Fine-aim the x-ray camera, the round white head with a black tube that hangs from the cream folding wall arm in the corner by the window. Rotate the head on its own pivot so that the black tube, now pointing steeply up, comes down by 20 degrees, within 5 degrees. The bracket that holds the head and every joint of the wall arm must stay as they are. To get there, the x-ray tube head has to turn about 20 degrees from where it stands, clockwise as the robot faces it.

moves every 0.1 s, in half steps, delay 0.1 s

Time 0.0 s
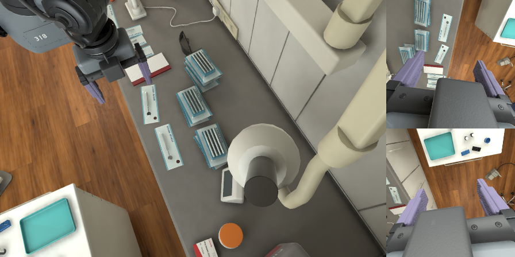C565 R328623268501600500408501460094e333566345 L459616328500600500409500459094e452561403

hold
E491498
E467494
E434489
E402484
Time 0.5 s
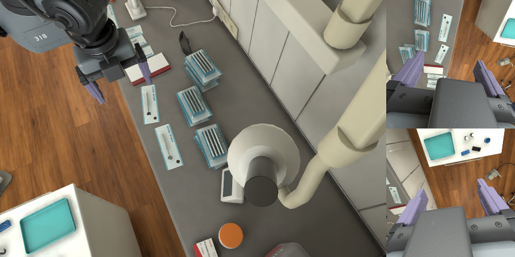C565 R328623268501600500408501460094e333566345 L459616328500600500409500459094e452561403

E379480
E370478
E375479
E396483
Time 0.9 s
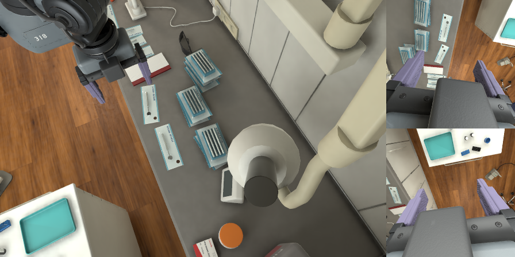C565 R328623268501600500408501460094e333566345 L459616328500600500409500459094e452561403

E428488
hold
hold
hold
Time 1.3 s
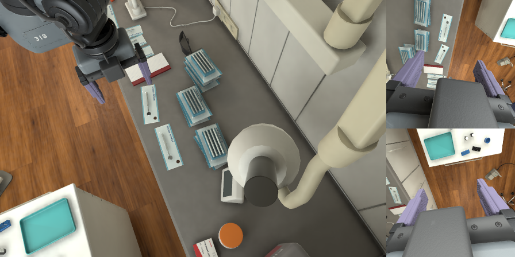C565 R328623268501600500408501460094e333566345 L459616328500600500409500459094e452561403

hold
hold
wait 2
L510506502499500496500
L521514505495502491500
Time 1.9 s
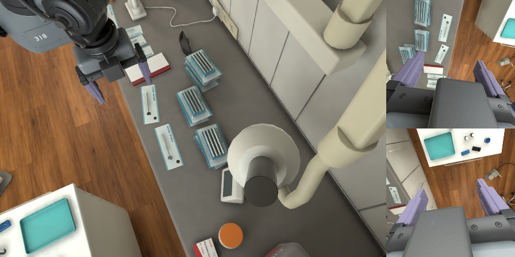C565 R328623268501600500408501460094e333566345 L459616328500600500409500459094e452561403

L528518507492504485500
L531518507491504484500
L535520506489504483500e537494534
L541522509488504478500
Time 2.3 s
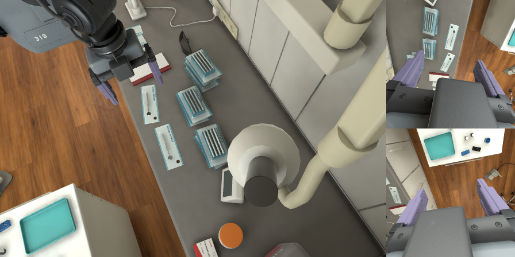C565 R328623268501600500408501460094e333566345 L465621329511599494408508461094e461560408

L545526511487504477500
L548528511486506475500
L549528509487506474500
L549528509487506474500
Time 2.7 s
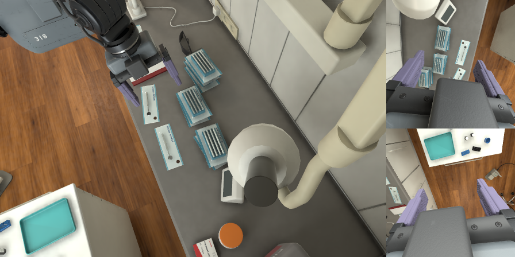C565 R328623268501600500408501460094e333566345 L475626331529594483409521464094e469560416

L550528511484506474500
L552526512484506474500
L550526511487506474500
L548526511487506474500
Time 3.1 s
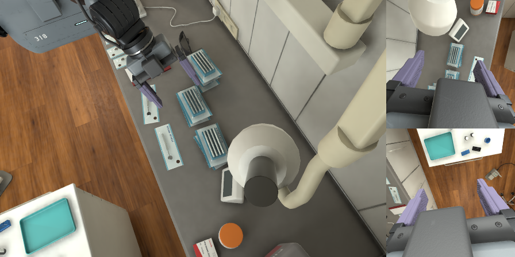C565 R328623268501600500408501460094e333566345 L487633334546584472413535465094e476561422

L543524509487506477500e532514511
L541522509488504478500e538522503
L535518509490504480500
L531516507491504484500
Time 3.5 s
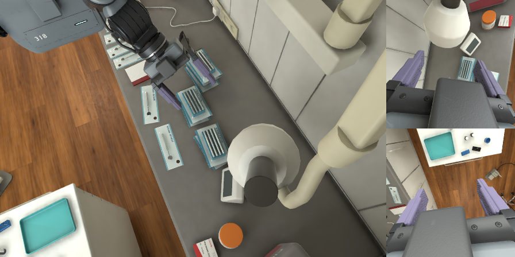C565 R328623268501600500408501460094e333566345 L496638336559572462419547464094e483564424

L527514505492502485500
L521512505495502488500
L511506503496502493500
hold
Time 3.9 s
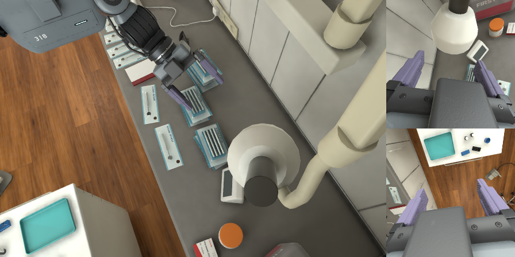C565 R328623268501600500408501460094e333566345 L501641337564564457423553463094e486565425

hold
hold
L502502490499498499500
L505502482496498496500
L508504476495496494500
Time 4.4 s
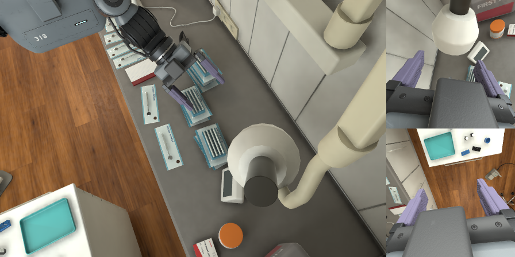C565 R328623268501600500408501460094e333566345 L502641337565562457424553462094e485566424

L510504472495496491500
L511504468493496490500
L512506465491494490500
L513504461489494488500e472508452
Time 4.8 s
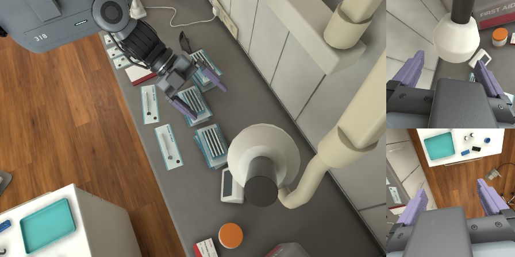C565 R328623268501600500408501460094e333566345 L504641331569557457428556458094e483567416

L513504458491494487500e470510449
L513506455489494485500e471516445
L514506452489494485500e470522443
L515506451489494485500e470526443
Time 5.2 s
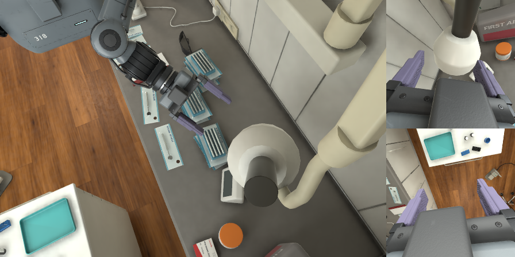C565 R328623268501600500408501460094e333566345 L507643321577546456437559450094e477570405

L515506451489492485500e470530443
L515506451487492485500e469534445
L515506451487494485500
L515504451489494485500e483546448
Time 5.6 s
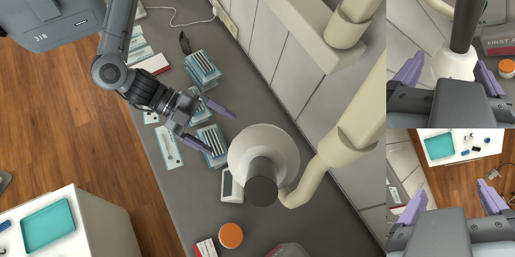C565 R328623268501600500408501460094e333566345 L510644310584533457447561441094e470576392

L516504453489494485500e491554451
L515506454489494485500e488554454
L513506458489494485500e488556460
L510504461491494487500e493556466
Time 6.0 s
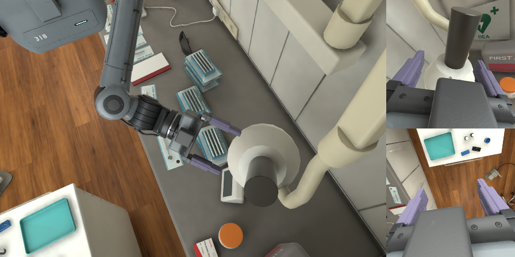C565 R328623268501600500408501460094e333566345 L514645301589521459455561434094e467588381

L509504465491496490500e497554470
L509502468491496490500e498550474
L508504471493496490500e497548479
L507504475495496491500e494540484
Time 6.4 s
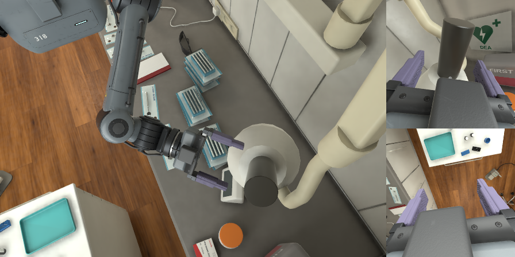C565 R328623268501600500408501460094e333566345 L516646291592509463465559428094e465600374

L507502480495498494500e494530487
L503500489e497514494
Le501504499
hold
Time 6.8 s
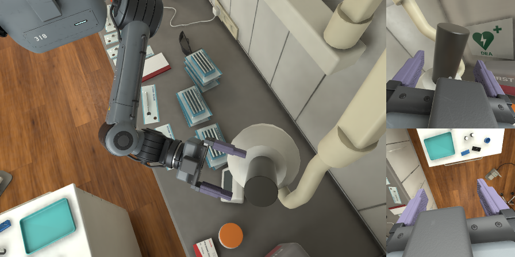C565 R328623268501600500408501460094e333566345 L517647287593504464469558425094e464607371

hold
L506500497
L513500496e513510499
L519500494501498499500e515514502
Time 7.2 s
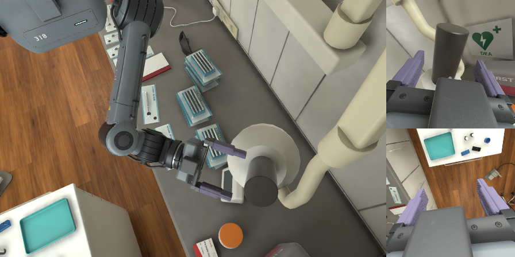C565 R328623268501600500408501460094e333566345 L518647287593504464469558425094e465607371

L523502493e514516501
L526502490e515514502
L529500490e521512505
L530500489e522516504
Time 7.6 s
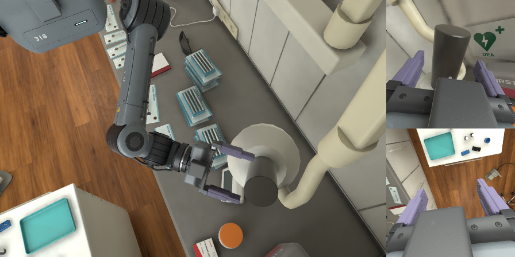C565 R328623268501600500408501460094e333566345 L522647285594503465470559425094e468610372

L532500487500500500494e521518502
L530500489e521516502
L529500490500500500489e518514502
L526502490e513514502
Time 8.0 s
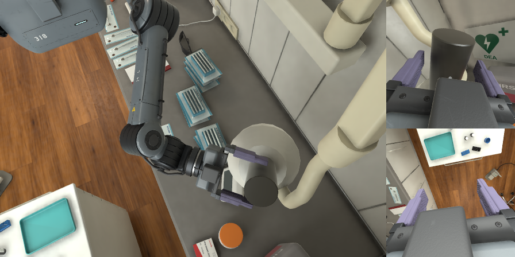C565 R328623268501600500408501460094e333566345 L529647283594503466470559425094e472614373

L523502490500500500497e510514499
L519500491e508510500
L516498494500500500500e507506502
hold
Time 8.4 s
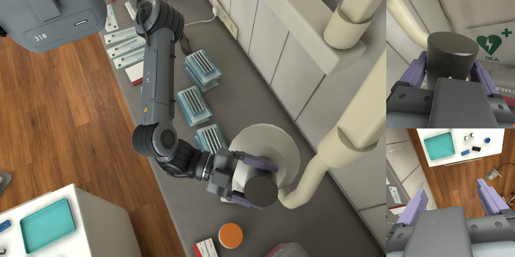C565 R328623268501600500408501460094e333566345 L535647280594503466471559425080e474616373

hold
L500500500
hold
L500500500500500500493
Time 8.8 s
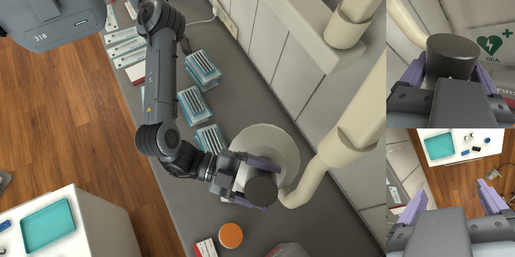C565 R328623268501600500408501460094e333566345 L536647280594503466471559425080e475617373

L500500503
L501498504500500500486
Le511502503
hold
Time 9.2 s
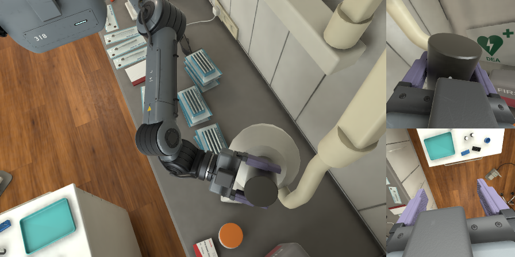C565 R328623268501600500408501460094e333566345 L536647281594503467471559425071e476616374

hold
L500500500500500500495
L499500499500500500490
hold
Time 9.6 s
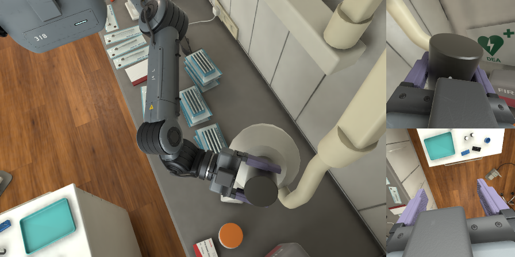C565 R328623268501600500408501460094e333566345 L536647281594503467471559425071e477617374

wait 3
L500502497
L499502496501500499500
L497504494504500499500e501508501
L498506491e503512500
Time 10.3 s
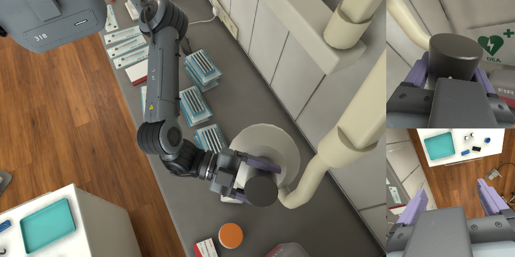C565 R328623269501600500408501460094e333566345 L536647281594503467471559425071e476617374

L498508491507500499500
L498510489509500498500
L498512486511500498500
L498512483513500499500
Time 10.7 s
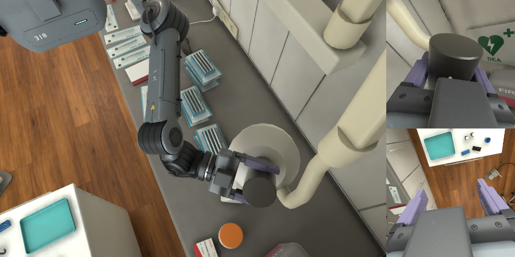C565 R328624269501600500408501460094e333566345 L536647281594502467472561425071e477618374

L501512483513502499500
L502514482513502499500
L504514480514502501500
hold
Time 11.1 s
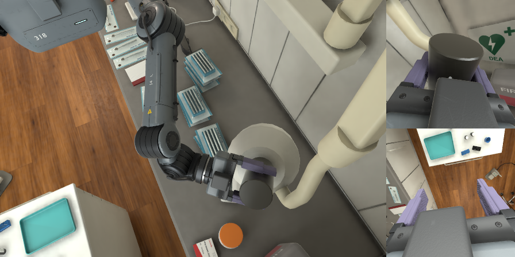C565 R328624269501600500408501460094e333566345 L534648280595500468475563427071e474620372

L506512483
L508512485511504503500
hold
hold
L505510487508504503500
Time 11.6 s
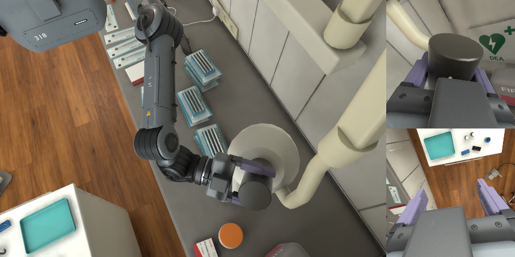C565 R328624269501600500408501460094e333566345 L534648280595500469476564427071e473621372

L500508492506502500500
L496506493504502499500
L495504494503500497500
L492506494504500496500
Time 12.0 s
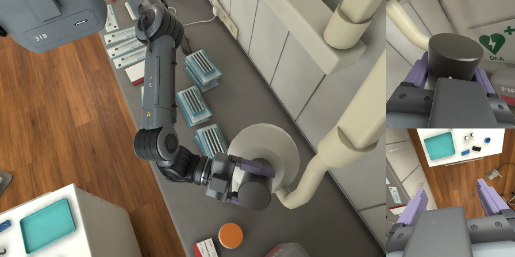C565 R328623269501600500408501460094e333566345 L534648279595500469476565427071e474621372

L490506492505500493500
L489508491505500493500
L489508491506500492500
L489510491506500492500
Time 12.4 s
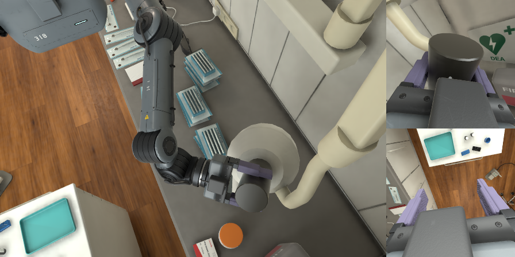C565 R328623269501600500408501460094e333566345 L532649279595497469479567428071e472623371

L489510491506500492500
L489510491508500490500
L489510491508500490500
L489510491509500492500
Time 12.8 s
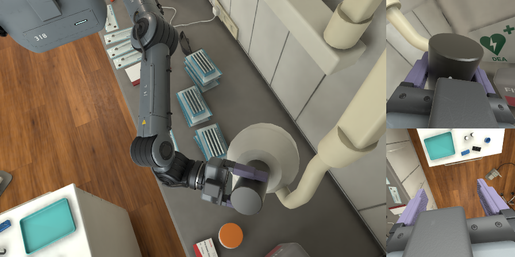C565 R328623269501600500408501460094e333566345 L530650278595492469483570430071e469625369

L492510491509500492500
L492510491509500492500
L492510491509500492500e499514499
L492510491509500492500e499514499
